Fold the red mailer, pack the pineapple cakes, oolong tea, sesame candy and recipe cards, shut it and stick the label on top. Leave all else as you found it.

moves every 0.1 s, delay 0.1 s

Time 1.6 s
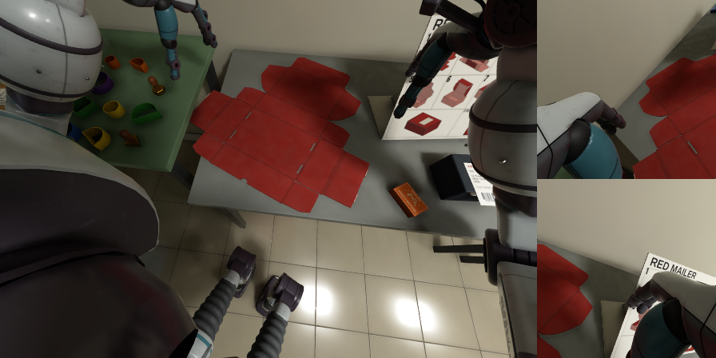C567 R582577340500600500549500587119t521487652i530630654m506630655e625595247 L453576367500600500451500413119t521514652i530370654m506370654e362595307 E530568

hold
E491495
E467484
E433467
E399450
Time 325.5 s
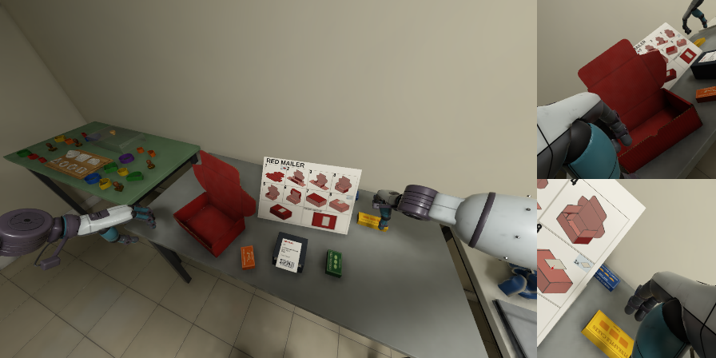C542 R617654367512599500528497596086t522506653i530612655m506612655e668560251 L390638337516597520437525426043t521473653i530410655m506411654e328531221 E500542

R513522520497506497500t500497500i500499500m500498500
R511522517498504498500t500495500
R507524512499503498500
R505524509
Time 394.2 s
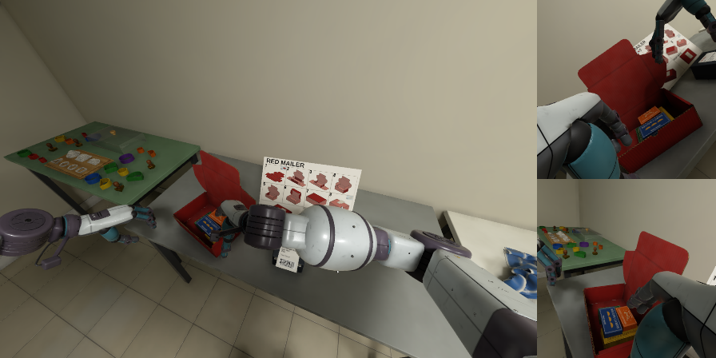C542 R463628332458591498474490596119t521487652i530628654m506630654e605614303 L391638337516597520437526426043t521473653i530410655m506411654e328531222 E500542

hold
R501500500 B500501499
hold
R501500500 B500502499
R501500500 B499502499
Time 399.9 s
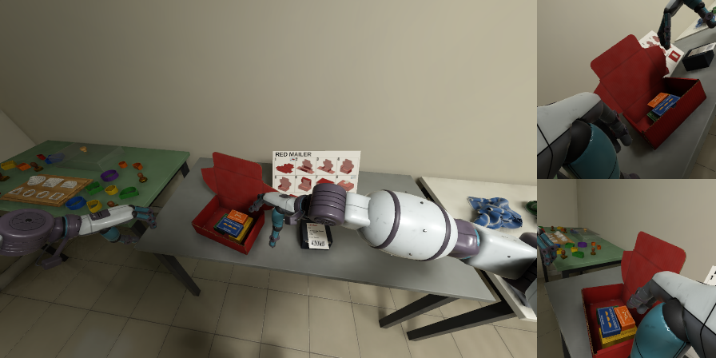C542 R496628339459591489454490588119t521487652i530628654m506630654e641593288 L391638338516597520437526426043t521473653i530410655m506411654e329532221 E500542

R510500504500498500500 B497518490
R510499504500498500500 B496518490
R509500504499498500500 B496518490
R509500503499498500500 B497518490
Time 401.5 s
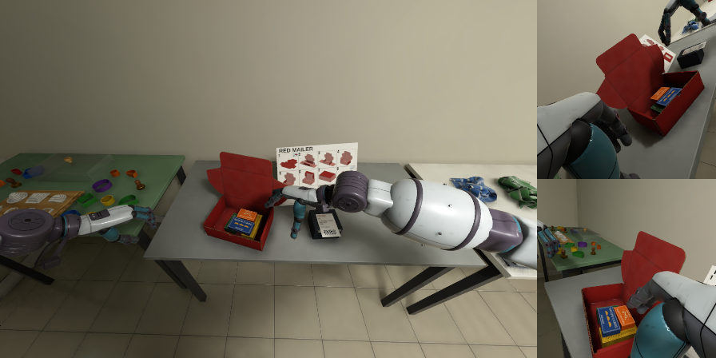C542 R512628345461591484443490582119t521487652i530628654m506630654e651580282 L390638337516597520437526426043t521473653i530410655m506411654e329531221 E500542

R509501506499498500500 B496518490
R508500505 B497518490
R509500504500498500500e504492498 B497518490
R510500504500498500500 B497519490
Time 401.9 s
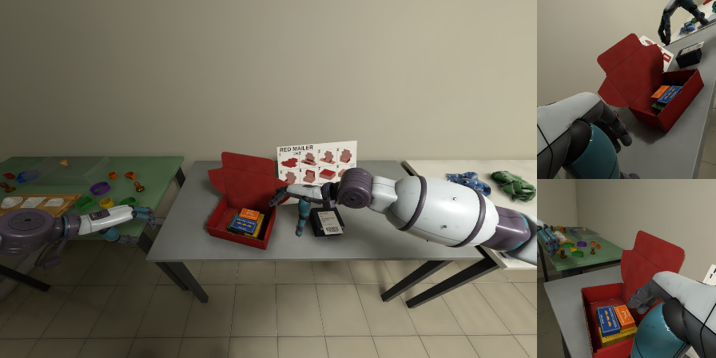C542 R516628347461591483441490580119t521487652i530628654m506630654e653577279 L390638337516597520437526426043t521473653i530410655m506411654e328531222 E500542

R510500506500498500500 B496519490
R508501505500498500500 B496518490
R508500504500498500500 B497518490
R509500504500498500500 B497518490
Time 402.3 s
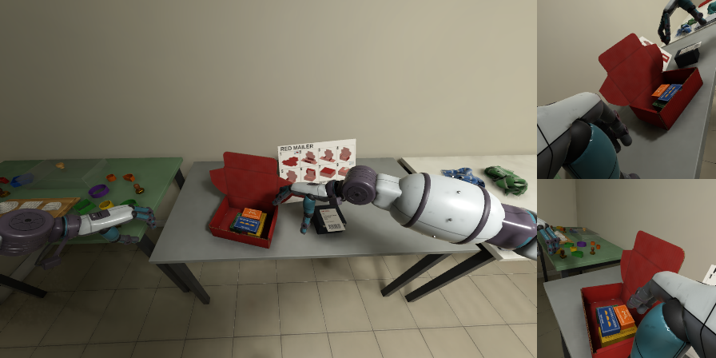C542 R520628349462591482439490579119t521487652i530628654m506630654e655576279 L391638337517597520437526426043t521473653i530410655m506411654e329531221 E500542

R509500506500498500500 B497518490
R508500506500498500500 B497517490
R508500505500498500500 B497517490
R509500505500498500500 B497518490
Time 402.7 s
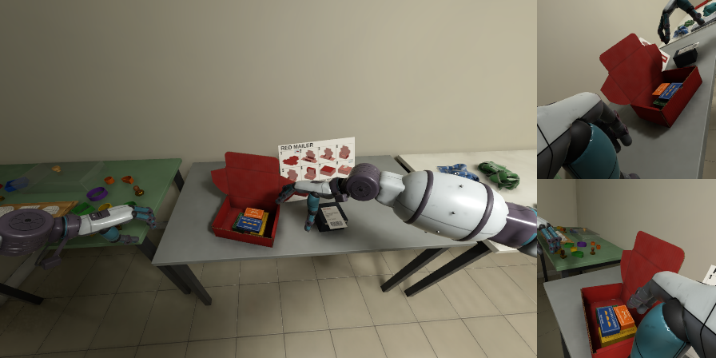C542 R523628351462591481437490577119t521487652i530628654m506630654e655575278 L391638337516597520437526426043t521473653i530410655m506411654e329531221 E500542

R509500505 B496518490
R508500505500498500500 B496517491
R507500505 B497517491
R508500505500498500500 B497517491
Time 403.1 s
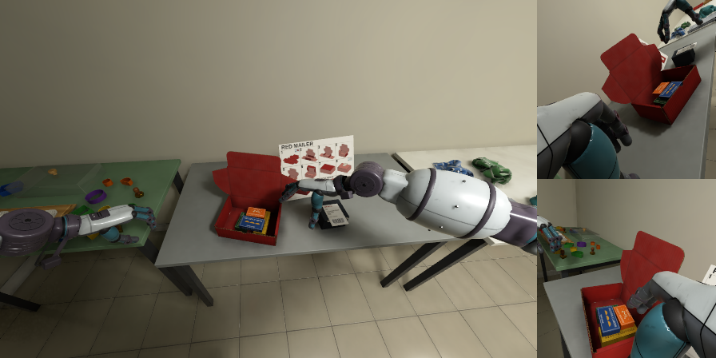C542 R527628353463591480435490575119t521487652i530628654m506630654e656574277 L391638337516597520437526426043t521473653i530410655m506411654e329531222 E500542

R508500506e501495500 B497516490
R507500505500498500500 B497516491
R508499505500498500500 B497516491
R508501504 B497516491
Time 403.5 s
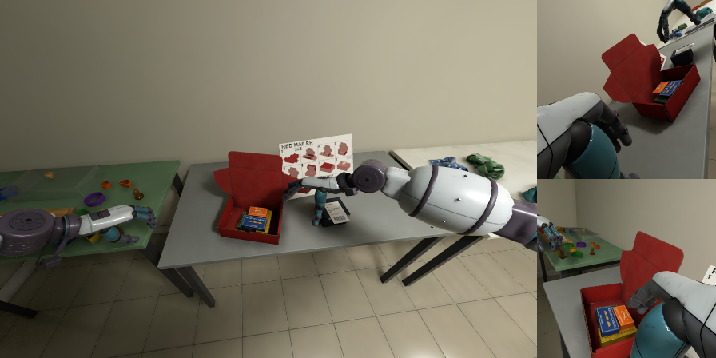C542 R530628355464591479433490573119t521487652i530628654m506630654e656572276 L390638338516597520437525426043t521473653i530410655m506411654e328532222 E500542

R507500505500499500500 B497516491
R507500505500498500500 B497516491
R507501505 B497515492
R506501505499498500500 B498515492
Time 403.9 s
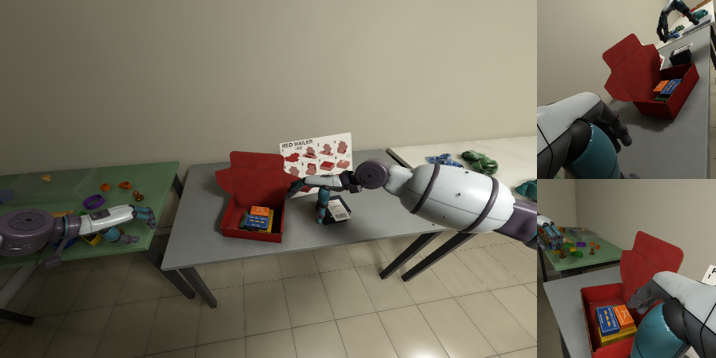C542 R533628357464591478431490572119t521487652i530628654m506630654e657572277 L391638337516597520437526426043t521473653i530410655m506411654e329532221 E500542

R506500505500498500500 B498515492
R507499505 B497515492
R507500505500499500500 B497514492
R506500504500498500500 B497514492
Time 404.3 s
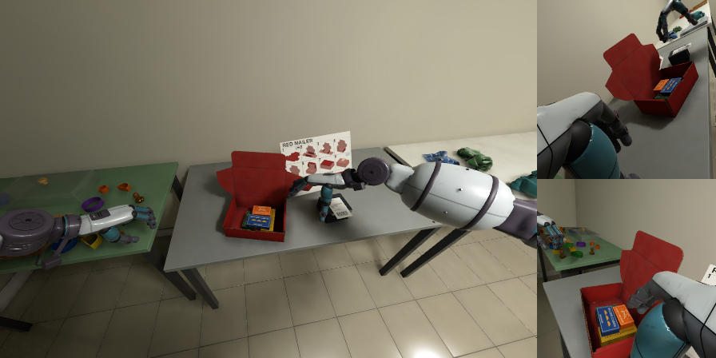C542 R536628359464591478430490570119t521487652i530628654m506630654e657573276 L391639337516597519437525426043t521473653i530410655m506411654e329531221 E500542

R506500504 B498513492
R506500505500499500500 B498513492
R506500505500499500500 B498513493
R505500505500498500500 B497513493
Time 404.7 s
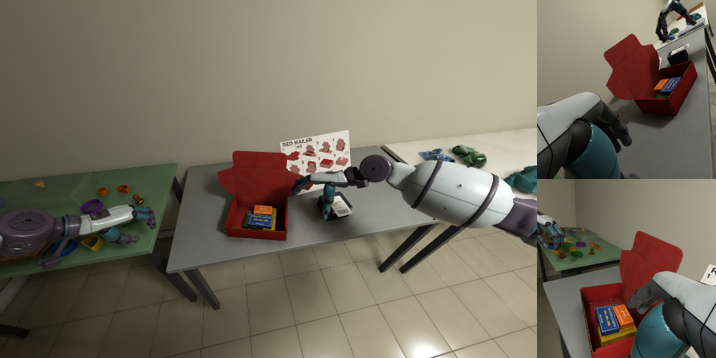C542 R538628361465591477428490569119t521487652i530628654m506630654e657573276 L390638337516597520437526426043t521473653i530410655m506411654e329532221 E500542

R505500504 B497513493
R505500504500499500500 B498512493
R505500503500499500500 B498512494
R505500504 B498511494
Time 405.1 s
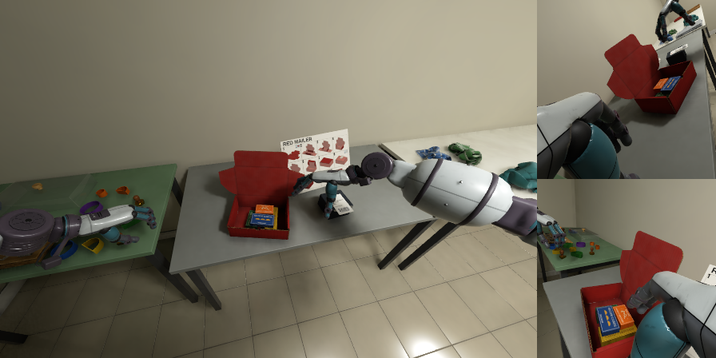C542 R540628363465591476427490568119t521487652i530628654m506630654e656573277 L391638338516597520437526426043t521473653i530410655m506411654e329532222 E500542

R505501505500499500500 B498511494
R505500504500499500500 B498511494
R504500503499498500500 B498511494
R504500503 B498510494
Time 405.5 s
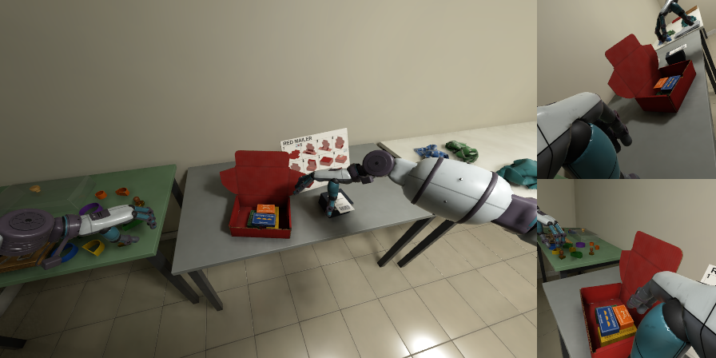C542 R542628364465591476426489566119t521487652i530628654m506630654e656573277 L390638337516597520437525426043t521473653i530410655m506411654e328532222 E500542

R504500504500499500500e500497502 B498509495
R505500504 B498509495
R505500503500499500500 B499509495
R504500503 B499509495
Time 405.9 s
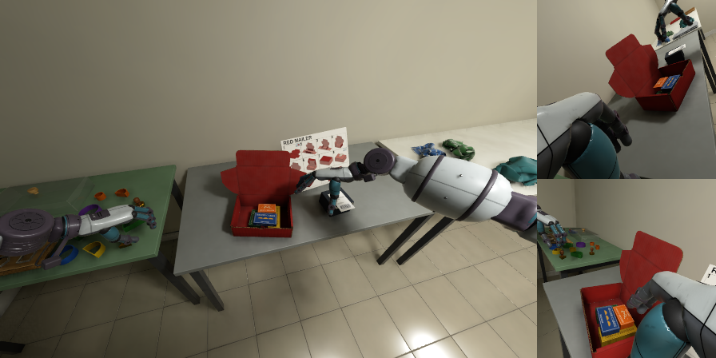C542 R544628365466591475425490565119t521487652i530628654m506630654e656573278 L390638337516597520437526426043t521473653i530410655m506411654e328531221 E500542

R503500503500499500500 B498508495
R503500503 B498508496
R503500502500499500500 B499507496
R503500502 B499507496
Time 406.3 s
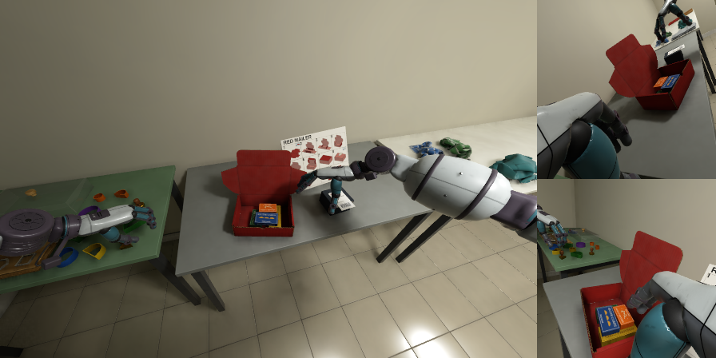C542 R545628367466590474424490564119t521487652i530628654m506630654e655573278 L391638337516597520437526426043t521473653i530410655m506411654e328531222 E500542

R503501503 B499507496
R503501503500499500500 B499506496
R502500502 B499506497
R502499502 B499505497
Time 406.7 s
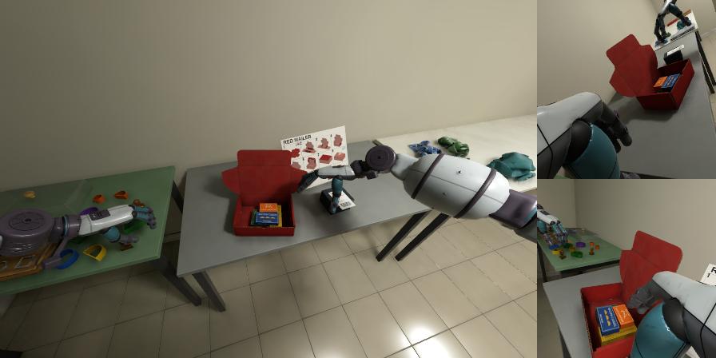C542 R546628367466590474423490563119t521487652i530628654m506630654e655573278 L391638337516597520437526426043t521473653i530410655m506411654e328531222 E500542

R502500502 B499505497
R502500502 B499505497
R502501502500499500500 B499504498
R502500501 B499504498
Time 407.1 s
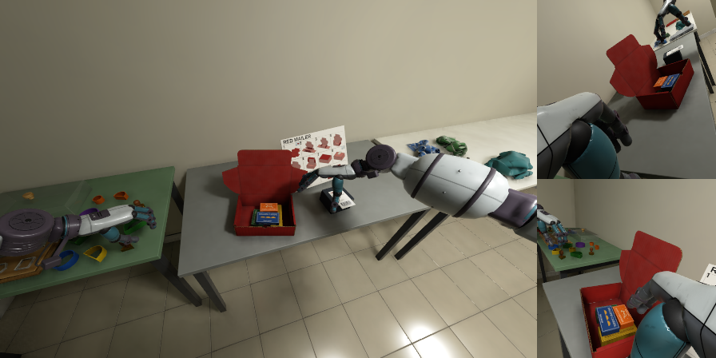C542 R547628368466591474423490563119t521487652i530628654m506630654e655573278 L391638337516597520437526426043t521473653i530410655m506411654e328531222 E500542

R501500501 B499503498
R502500501 B499503498
R501499501 B500502499
B500502499
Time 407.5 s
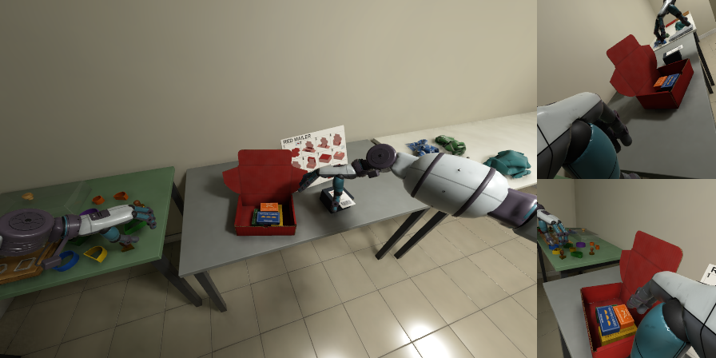C542 R548628369467591474423490562119t521487652i530628654m506630654e655574279 L391638337516597520437526426043t521473653i530410655m506411654e328531222 E500542

R500500501 B500502499
hold
hold
R501499500
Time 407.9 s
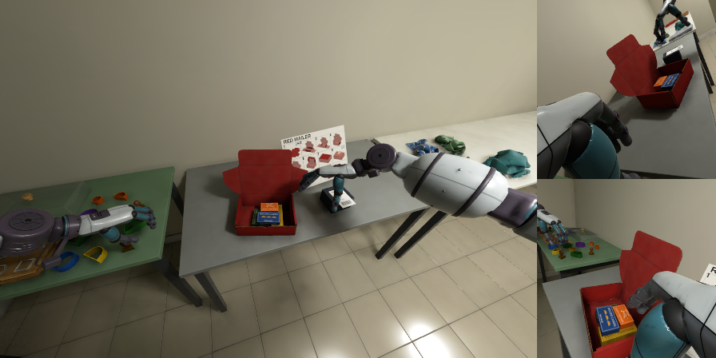C542 R548628369467591474423490562119t521487652i530628654m506630654e655574278 L391638337516597520437526426043t521473653i530410655m506411654e328531222 E500542

R501500500
hold
hold
hold
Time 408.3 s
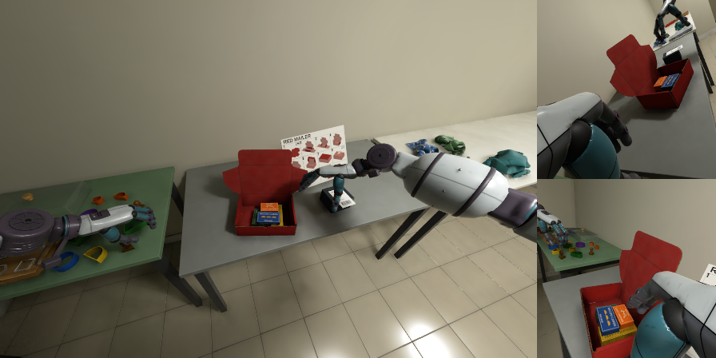C542 R548628369467591474423490562119t521487652i530628654m506630654e654574278 L390638337516597520437526426043t521473653i530410655m506411654e328531222 E500542

hold
hold
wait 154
Re498508498
Re497517496
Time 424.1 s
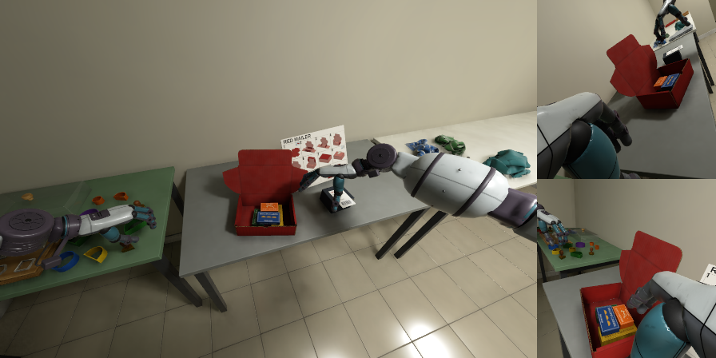C542 R548628369467591474423490562119t521487652i530628654m506630654e654574278 L391638337516597520437526426043t521473653i530410655m506411654e328531222 E500542

Re495522495
Re494524496
Re493523495
Re492525496
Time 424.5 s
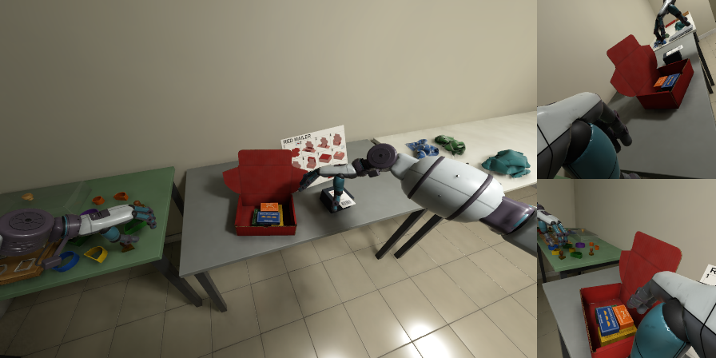C542 R548628369466591474423489562119t521487652i530628654m506630654e653581277 L390638337516597520437526426043t521473653i530410655m506411654e328531222 E500542

Re491525496
Re490526496
Re488527496
Re487527496
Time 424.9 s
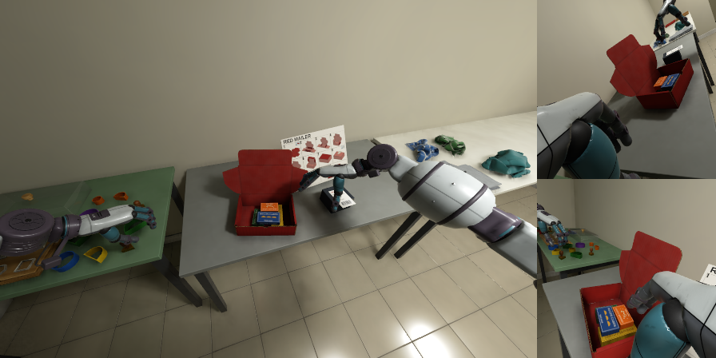C542 R548628369466590474423489562119t521487652i530628654m506630654e649592275 L391638337516597520437526426043t521473653i530410655m506411654e328531222 E500542

Re485528497
Re485526497
hold
hold
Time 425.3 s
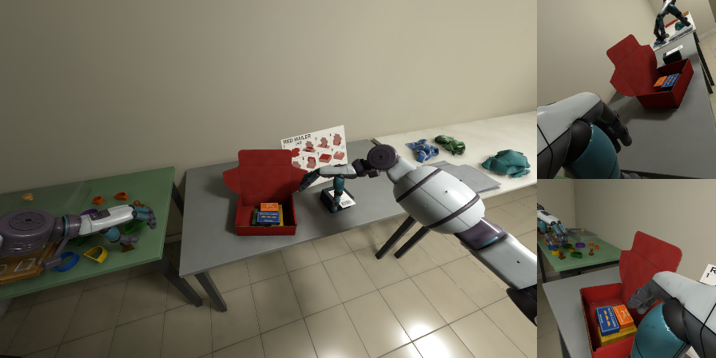C542 R548629369466590474423489563119t521487652i530628654m506630654e643604273 L391638338516597520437526426043t521473653i530410655m506411654e328532222 E500542

hold
hold
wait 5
Le500503498
hold
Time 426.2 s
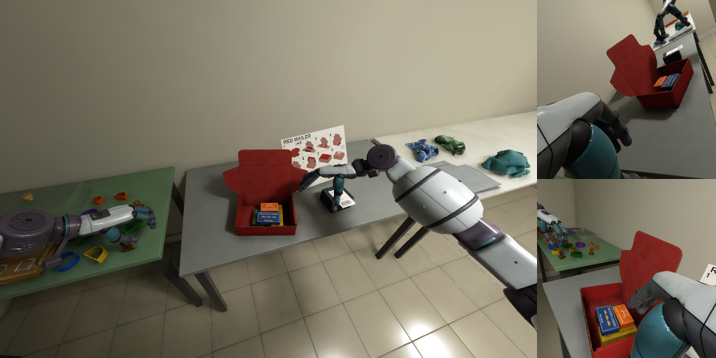C542 R548628369467591474423490562119t521487652i530628654m506630654e643604273 L390638338516597520437526426043t521473653i530410655m506411654e328532222 E500542

Le499507495
Re498501499
Le500506497
hold
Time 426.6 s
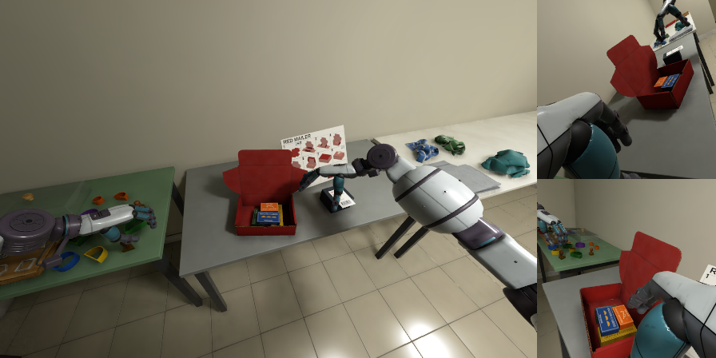C542 R548628369467591474423489562119t521487652i530628654m506630654e642605273 L390638338516597520438526426043t521473653i530410655m506411654e328535221 E500542

Le500506496
hold
Le499507496
hold
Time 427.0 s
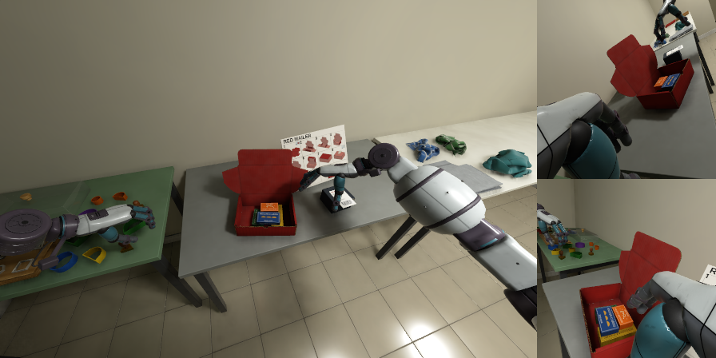C542 R548627368467591474423489562119t521487652i530628654m506630654e643604272 L390637337516597520438526426043t521473653i530410655m506411654e328535218 E500542

Le500506497
hold
Le500506496
hold
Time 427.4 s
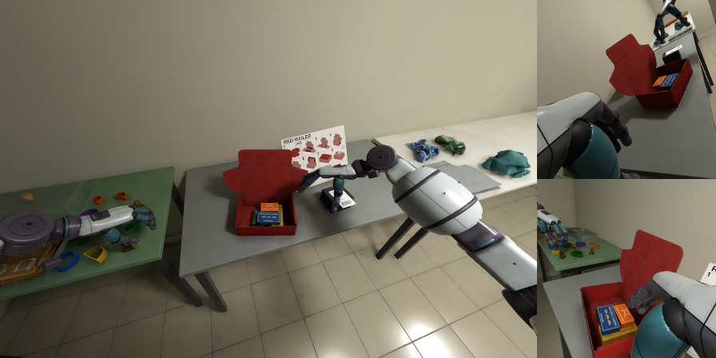C542 R548628368467590473423490562119t521487652i530628654m506630654e643604272 L391638337516597519437525426043t521473653i530410655m506411654e328537217 E500542

Le500506498
hold
Le500506497
hold
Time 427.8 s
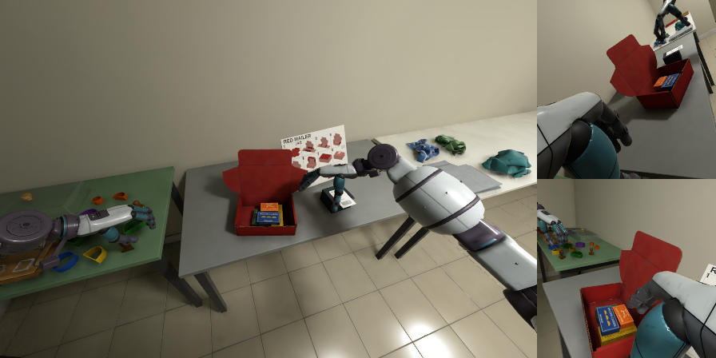C542 R548628368467591474423489562119t521487652i530628654m506630654e643605273 L390638337516597520438526426043t521473653i530410655m506411654e328540216 E500542

Le500507497
hold
Le500506498
hold
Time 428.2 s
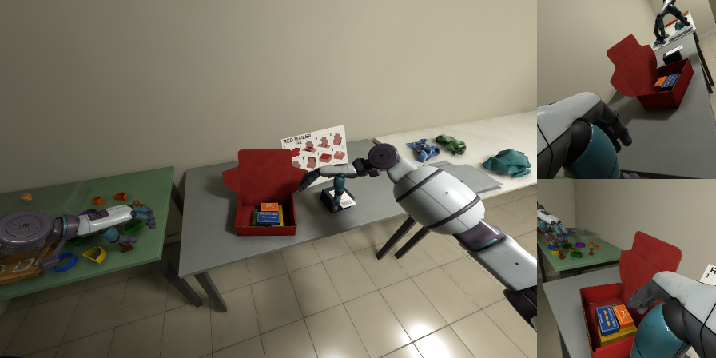C542 R548628368467591474423489562119t521487652i530628654m506630654e643605273 L390638337516597520437526426043t521473653i530410655m506411654e328542215 E500542

Le500507497
hold
Le500508497
hold
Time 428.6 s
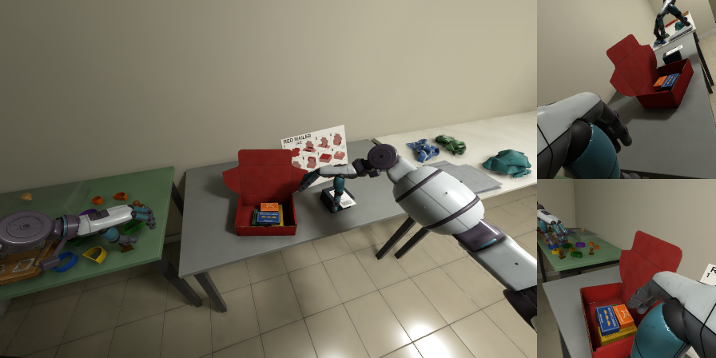C542 R548628368467590474423490562119t521487652i530628654m506630654e643605272 L391638337516597519437526426043t521473653i530410655m506411654e328543214 E500542

Re499500500 Le500507496
hold
Re498500500 Le500508496
hold
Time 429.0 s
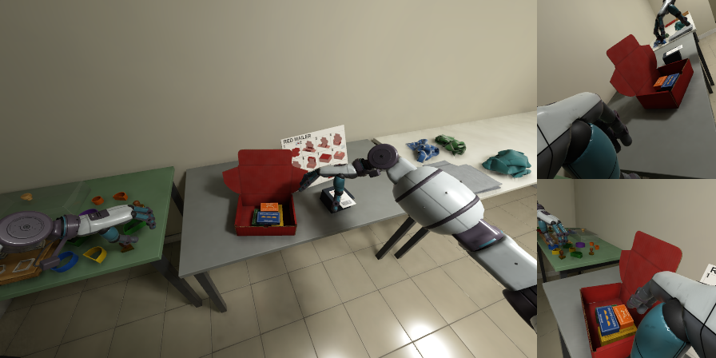C542 R548628368467591474423489562119t521487652i530628654m506630654e642605273 L391638337516597520437526426043t521473653i530410655m506411654e328547213 E500542

Re499500499 Le501508496
hold
Re500500500 Le501509495
Le501510495
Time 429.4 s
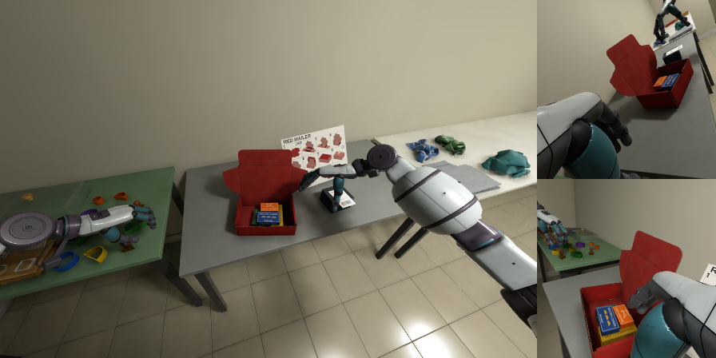C542 R548628369467591474423489562119t521487652i530628654m506630654e642605273 L391638338516597520437526426043t521473653i530410655m506411654e328550212 E500542

Re502498500 Le501511495
Le502510495
Le501509495
Le502510496
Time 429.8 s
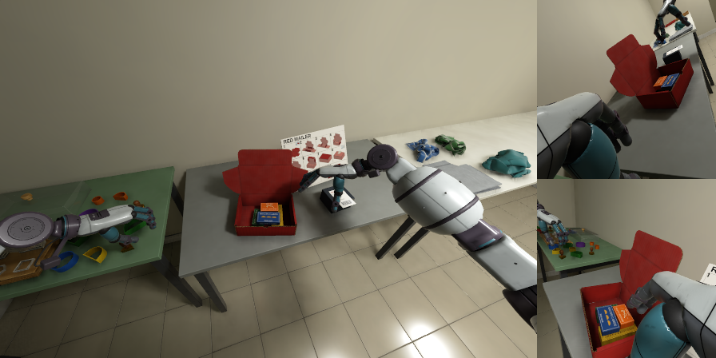C542 R548628369467591474423489562119t521487652i530628654m506630654e642605273 L391638338516597520438526426043t521473653i530410655m506411654e328553210 E500542

Le502513494
Le502513494
Le502513495
Le503517493
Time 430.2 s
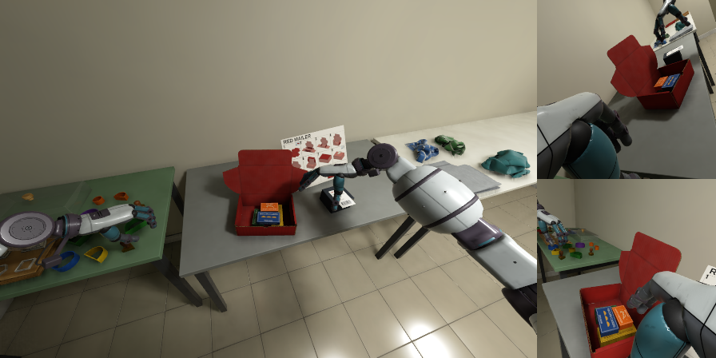C542 R548628368467590474423490562119t521487652i530628654m506630654e643605273 L391638337516597519437525426043t521473653i530410655m506411654e329559207 E500542

Le503514494
hold
hold
hold
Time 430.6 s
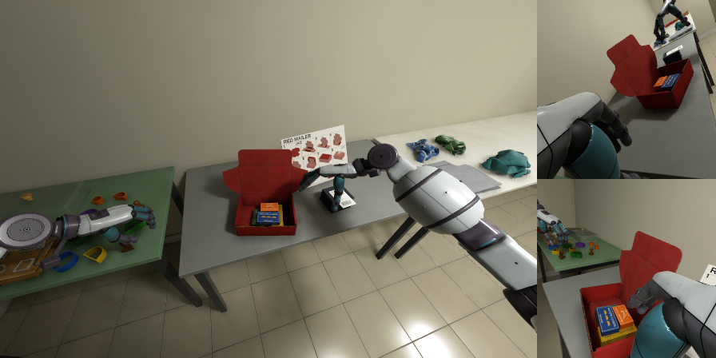C542 R548628369467591474423490562119t521487652i530628654m506630654e643605273 L391638337516597520437526426043t521473653i530410655m506411654e330563206 E500542

hold
hold
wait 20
L499499501
L498499501
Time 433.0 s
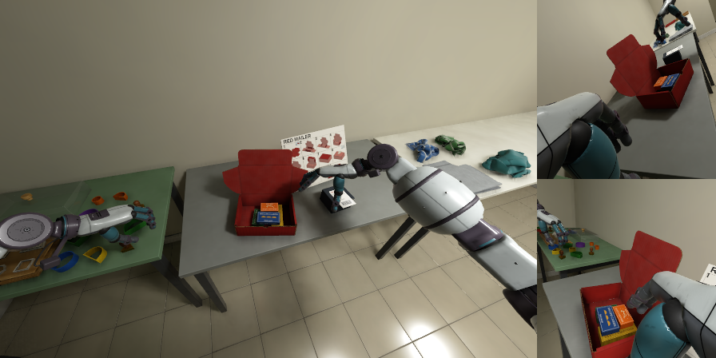C542 R548628368467591474423490562119t521487652i530628654m506630654e643605273 L390638337516597520437526426043t521473653i530410655m506411654e330563206 E500542

L496498502499499501500
L495496504
L494494505499499501500
L492494507499499502500e498490507
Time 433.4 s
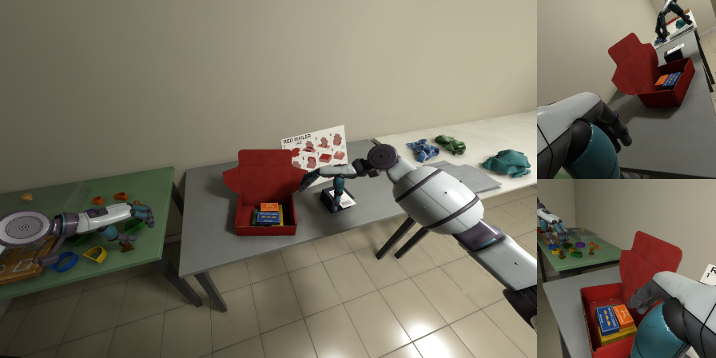C542 R548628368467591474423490562119t521487652i530628654m506630654e643605273 L389637338515597519438524425043t521473653i530410655m506411654e330562207 E500542

L492493507499499502500
L492491509498499502500e496485510
L491493509497498502500
L492491512498498503500e497487513
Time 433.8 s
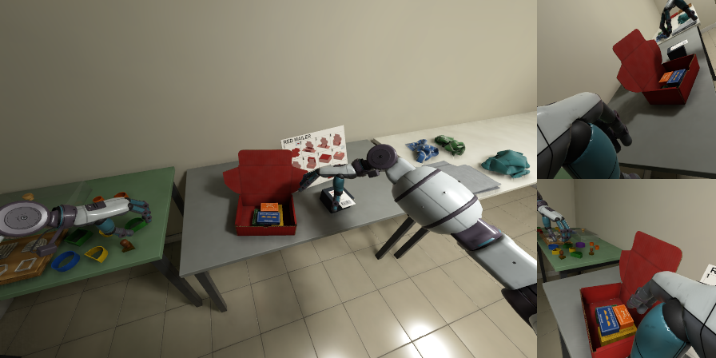C542 R548629368467590473423490562119t521487652i530628654m506630654e643605272 L385634341512598516439520423043t521473653i530410655m506411654e329556211 E500542

L492484515499498503500
L493487514498499502500e498484517
L494488516498498502500
L496485519498498502500
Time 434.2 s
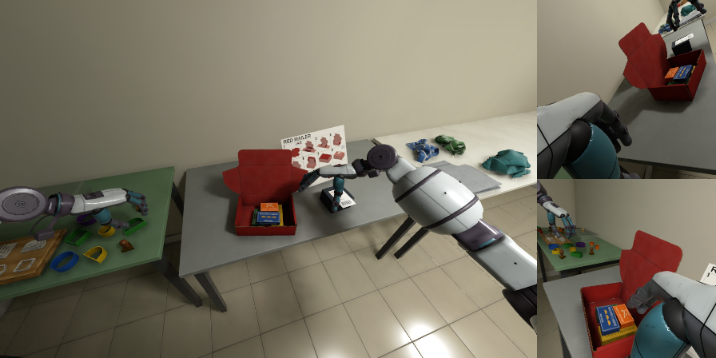C542 R548629369467591474423490562119t521487652i530628654m506630654e642605273 L382629347509598515440517422043t521473653i530410655m506411654e328553216 E500542

L498488520497498502500
L501485522498498502500
L503484523499498502500
L507485524498498501500
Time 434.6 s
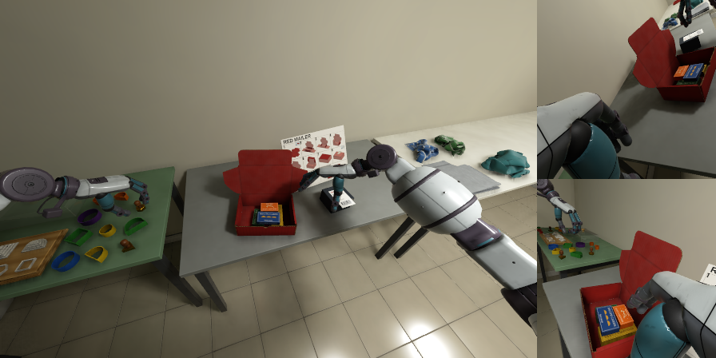C542 R548629369467591474423490562119t521487652i530628654m506630654e642605273 L381624356506599512442513420043t521473653i530410655m506411654e328548224 E500542

L510485525498498500500e502492528
L512485527498498499500e503493528
Re500503501 L515487527498498499500e503500528
L519483529499498498500
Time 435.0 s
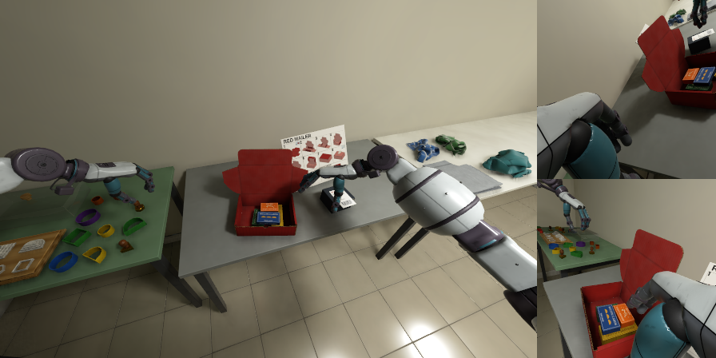C542 R548628367467590473423490562119t521487652i530628654m506630654e643604272 L386617365507599508444511418043t521473653i530410655m506411654e328543235 E500542

L524488530498497497500e506505534
L529489532498497496500
L530489532498497495500e508511534
L530489530498497494500e509513531
